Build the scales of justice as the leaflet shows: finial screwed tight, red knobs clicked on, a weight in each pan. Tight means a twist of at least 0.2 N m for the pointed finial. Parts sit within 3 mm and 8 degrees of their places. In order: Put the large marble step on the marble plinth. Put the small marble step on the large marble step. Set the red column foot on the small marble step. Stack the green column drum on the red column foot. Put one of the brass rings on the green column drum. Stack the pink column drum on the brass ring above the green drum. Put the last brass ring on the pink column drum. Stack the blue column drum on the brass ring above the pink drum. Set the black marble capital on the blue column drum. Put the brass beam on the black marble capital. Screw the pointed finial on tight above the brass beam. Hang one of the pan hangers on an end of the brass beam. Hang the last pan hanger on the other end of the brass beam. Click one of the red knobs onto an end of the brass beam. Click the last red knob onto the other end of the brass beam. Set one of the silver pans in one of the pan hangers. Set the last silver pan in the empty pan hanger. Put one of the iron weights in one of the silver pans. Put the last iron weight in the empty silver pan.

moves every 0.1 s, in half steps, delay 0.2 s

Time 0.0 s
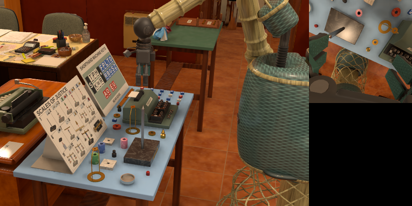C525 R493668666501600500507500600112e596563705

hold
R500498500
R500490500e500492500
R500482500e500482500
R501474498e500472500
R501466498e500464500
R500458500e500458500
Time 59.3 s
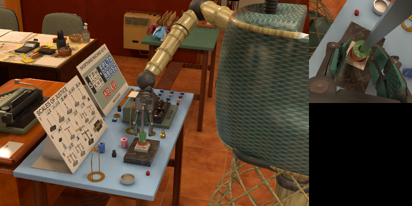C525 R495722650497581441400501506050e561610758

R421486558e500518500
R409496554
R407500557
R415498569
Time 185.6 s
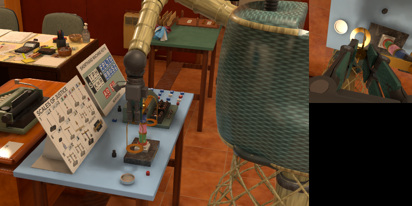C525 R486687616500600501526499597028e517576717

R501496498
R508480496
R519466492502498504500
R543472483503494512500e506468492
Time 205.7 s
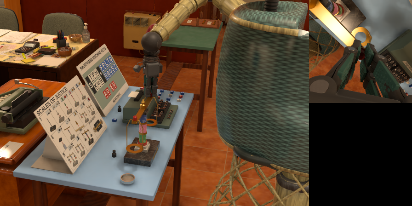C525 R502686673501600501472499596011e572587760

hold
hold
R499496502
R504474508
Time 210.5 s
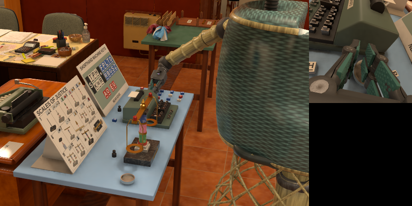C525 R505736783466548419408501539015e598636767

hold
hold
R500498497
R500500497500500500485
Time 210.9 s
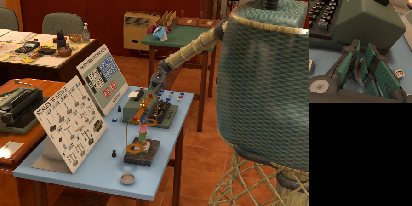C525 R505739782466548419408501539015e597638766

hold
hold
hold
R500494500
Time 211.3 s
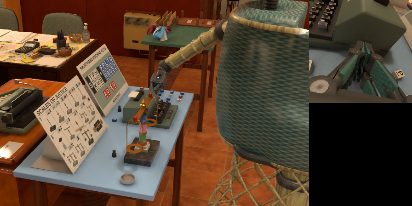C525 R505739782466548419408501539001e596638766

R503468500500496500500
R507440498500492500500
R517418498500480500500
R528408496500468500500e512460507
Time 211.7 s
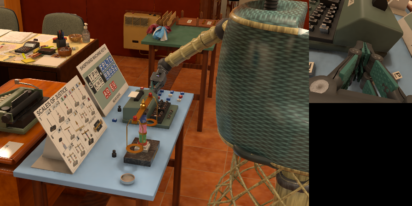C525 R505733782468548418407501537000e598635767

R533406490500462500500
R536410479500462500500
R533424457498462499500
R527442430498462499500
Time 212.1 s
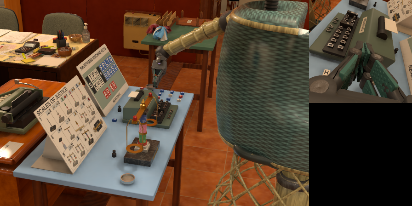C525 R511717781485548413401500517000e601628769

R517464410498462499500
R511482403501462498500
R507494398501460498500
R504498398500460500500e472498497
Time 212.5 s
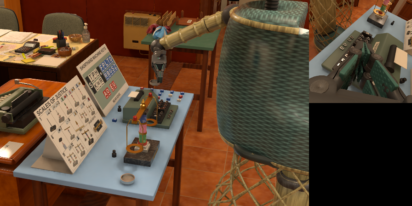C525 R516707766509548412400501490000e604620770

R506500399498462499500e471502496
R506500399498462499500e466500495
R507502400500462500500e459498494
R507502405500464500500e455500493
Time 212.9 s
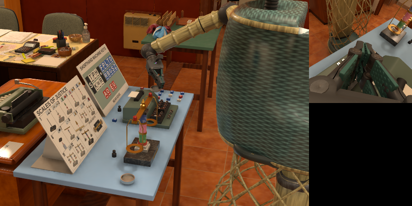C525 R517706745533548419407501463000e600618769

R503502407499464502500e452502491
R498502406500464500500
R492504401500462500500
R487506400500462500500
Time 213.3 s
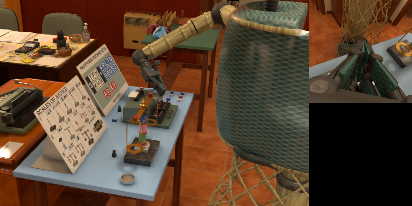C525 R518707725554548431421501439000e591617768

R481510403500464500500
R477512408500464500500e408514466
R475514411500464500500
R475514414500466500500
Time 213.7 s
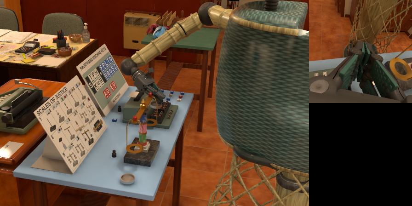C525 R513709702573547451444501417000e568618761

R478510426500476500500
R484504445500486500500
R493500472
R499500492499500502500
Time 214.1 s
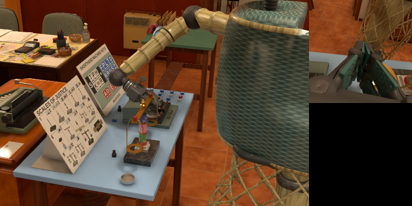C525 R509711687581547465460501408000e554620754

hold
hold
R496500489
R493500480
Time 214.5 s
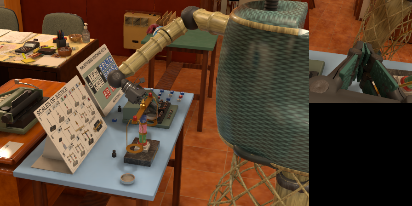C525 R508711686581547466461501408000e551620753

R491502476e489512492
R492504477e490514493
R493506480e484506491
R496506482e486502492
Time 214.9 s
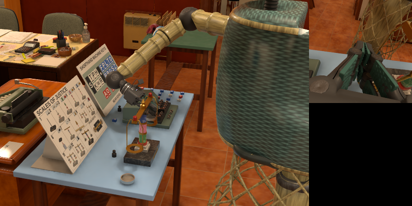C525 R506712681581547466461501408000e549621752

R496500489e495504496
R498498496
hold
hold
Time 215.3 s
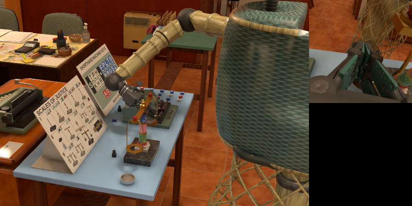C525 R505712679581547466461501408000e547622750

hold
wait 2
R502500501
hold
hold
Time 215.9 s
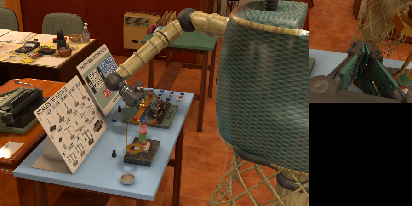C525 R505713679581547466461501408000e547623750

hold
R500502497
R501506498500498500500
R500510500
R500510500
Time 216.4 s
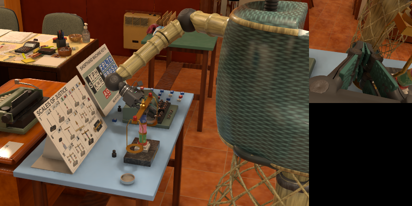C525 R506713679581547466461501408000e546623750

R501508498
hold
hold
hold
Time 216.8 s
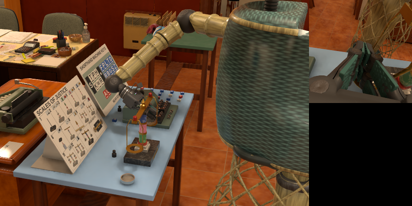C525 R506715679582547466462501408000e546624750

R500500500500500500514
R500500500500500500504
R501490506
R504472518
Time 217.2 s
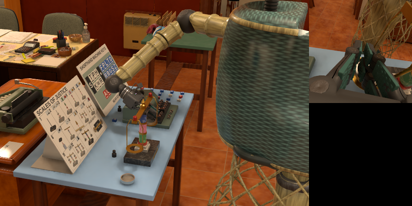C525 R506715679581547466462501408014e546624750

R499462532
R482464544
R457464547
R432460544e478488486
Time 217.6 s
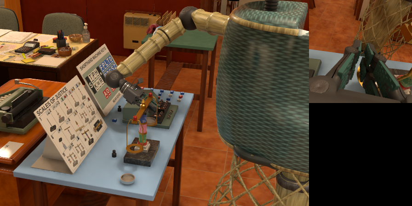C525 R506709684581547466462500408010e549621751

R415456533e454470471
R412458521e433458457
R416466495e437474455
R429480464
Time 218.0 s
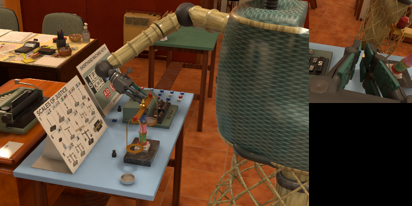C525 R491701693581547466461500408010e544616749

R449502434500502500500
R466518412500504500500
R479526399500506500500e460522463
R482530394502506501500e465526464
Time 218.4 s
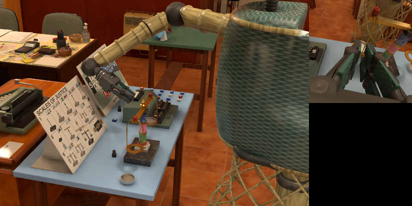C525 R477698685581547465460500408010e531613739

R485530394500506500500e462528461
R485532394500508500500e461532458
R485532396500508500500
R484528395500508500500
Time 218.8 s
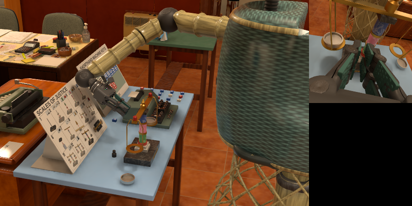C525 R473705662580547462457501410010e522618730

R486532392500508500500
R485530394499508502500
R485530394499508502500e467534448
R487530395502506501500e470536447
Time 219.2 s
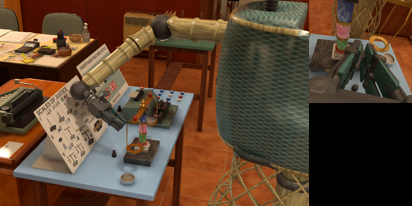C525 R469711640578547459452501412010e513624720

R487530395502506501500
R485532394500508500500
R489532394499508502500
R501536396499508502500
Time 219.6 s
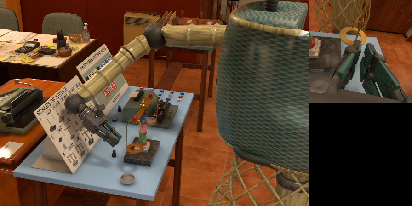C525 R465718618576547456449502414010e506631708

R518538406
R540544420e496536472
R550542440
R547532461
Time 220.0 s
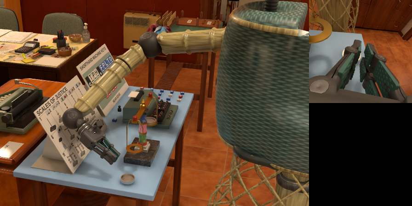C525 R466726597574547453446501416010e500638696

R531520478
R514508491500502500500
hold
hold
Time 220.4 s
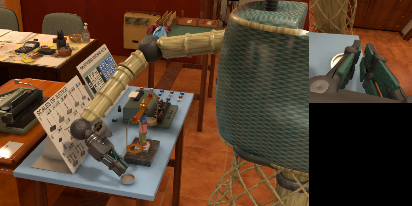C525 R475732589574547452445501416010e501643694

hold
hold
R508518496500500500505
R516536492
R517540490
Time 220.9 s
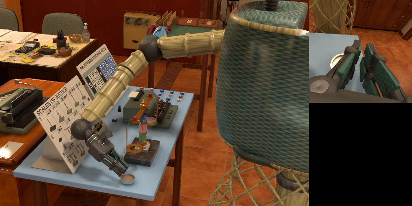C525 R475732589574547452445501416010e501643694

R512530491
R506516495
hold
R500500500
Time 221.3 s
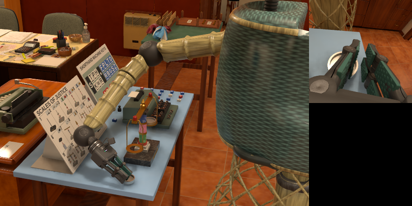C525 R478739588574547452445501416015e501648692

hold
R500500500500500500485
hold
hold
hold
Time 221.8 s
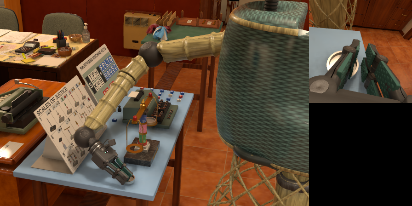C525 R478740588574547452445501416012e501648692

R500494500
R500470500500496500500
R501440498500490500500e492464504
R500418500500478500500e483450490
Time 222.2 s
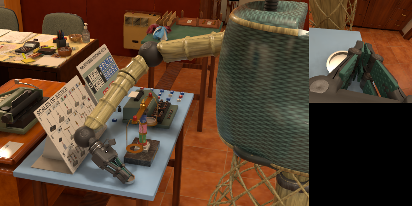C525 R478737588574547453446501416001e501646692

R502412501500466500500e476442475
R502412507501462498500e476442469
R509420514501462498500e477444470
R522444534500464497500e488454489
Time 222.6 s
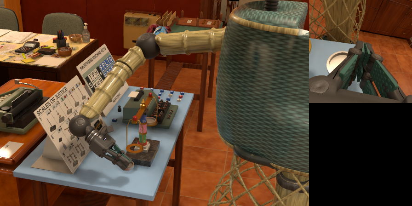C525 R478722588581548466461501408001e498638690

R533472552500468497500e498470506
R531490558500476500500e504484518
R521496551500482500500
R512500531
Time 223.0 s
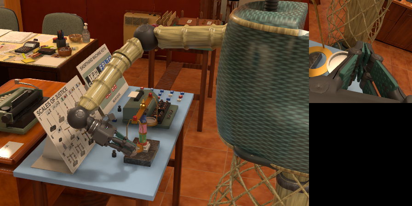C525 R483711596587547486484501401001e496628688

hold
hold
hold
R503502510500500497500
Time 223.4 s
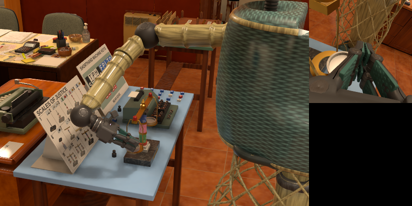C525 R485711602588547491489501401001e497626692

R504502518500500493500
R505502524500500493500
R505502524499500494500
R504504521
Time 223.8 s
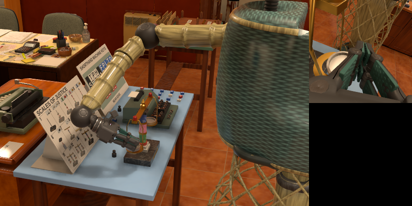C525 R486712605589544491489501401001e497627693

R504506518
R503504512
hold
hold
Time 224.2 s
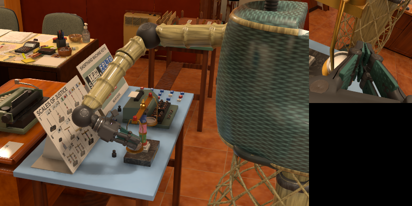C525 R487713609590543491489501401001e498628695

hold
R501502498
R500506500
R500510500
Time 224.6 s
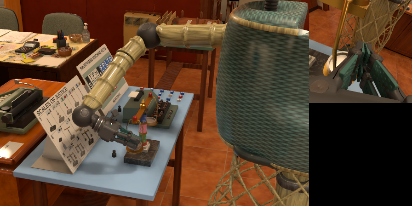C525 R487713609590543491489501401001e499627696

R500510500
R500508500
R500504500
hold
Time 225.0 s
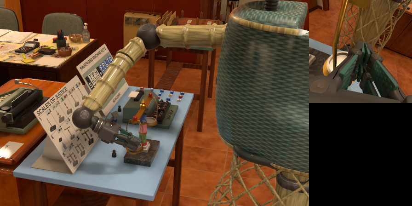C525 R487715609590543491489501401001e499629695

hold
R500500500501500498514
R500500500501500498504
R500496497
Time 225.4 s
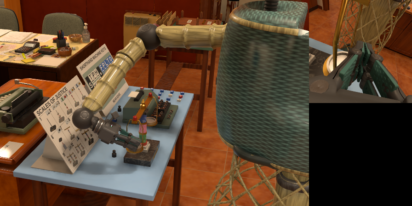C525 R487715609590543491489501401001e499629695

R496480485499500502500
R489466472
R471462466
R450464470
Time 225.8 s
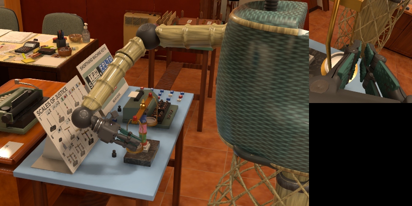C525 R486712607590543491489501401010e498628694

R430458483e485492464
R424454501500502500500
R448458519502508501500
R475464536500516503500
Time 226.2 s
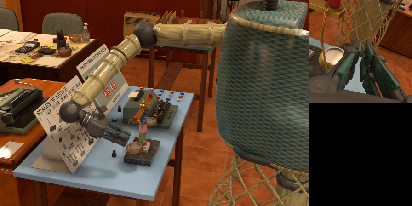C525 R474704602590543491489501401010e495625687

R492478567499524504500
R495488594501528506500
R495496609502532504500
R495500609502532504500e562490607
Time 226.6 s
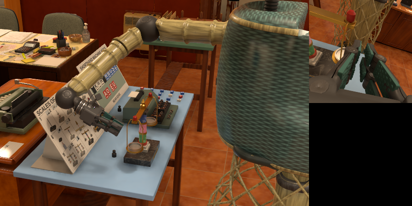C525 R469697613587545479476501403010e497620695

R495500609502532504500
R494500608502532504500
R493498610504532505500
R495500609504532505500
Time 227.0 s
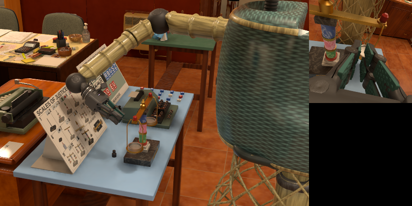C525 R468697636578548460454501411010e510617717

R495500609504532505500e572494577
R493500610504532505500
R493500610505532504500
R494500608505532504500
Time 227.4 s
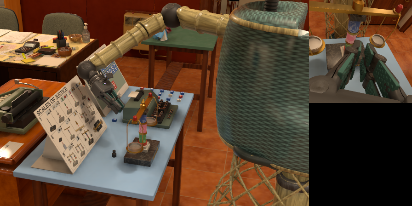C525 R467697660564552444434501425010e526614735

R494500608505532504500
R493500610505532504500
R494502611505532504500e566502545
R494506608506532502500
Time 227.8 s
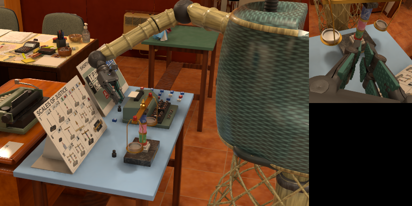C525 R466697684547556432418501443010e541611747

R494514608506532502500
R493526605506532502500
R494536601506532502500
R494546598506532502500
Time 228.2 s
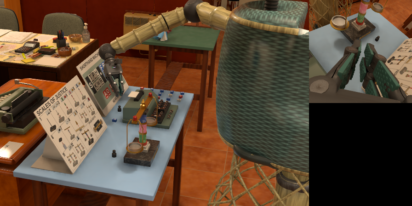C525 R465700707529560425406501465010e554612755

R495556594506532502500
R494562591506532502500e530538513
R493564590507534500500
R494564591506534499500
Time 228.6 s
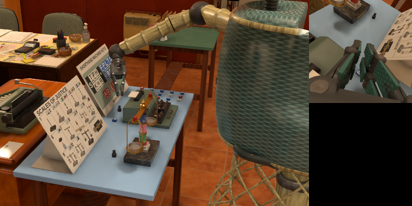C525 R464710729510563423401501488010e562616759

R494560588506532499500
R493560582507530500500
R495548566506526502500
R497536548504518501500
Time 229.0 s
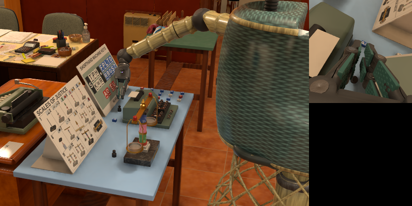C525 R463724748493566425401502512010e566624760

R496516522503510500500
R498504503
hold
R500498497502500501500
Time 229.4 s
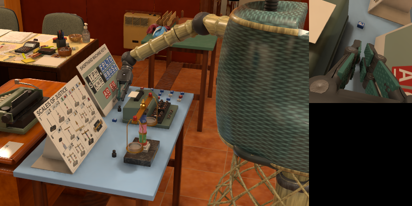C525 R463730757484567428403502523010e567629760

hold
R500502497500500500517
R499508494
R500512490
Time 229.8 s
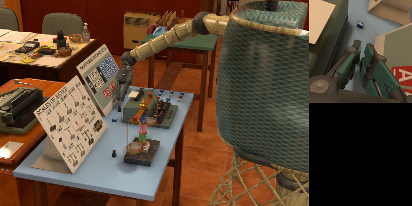C525 R463730757484568428403501523010e567628760

R498516489
R498518489
R498518489
R498516489
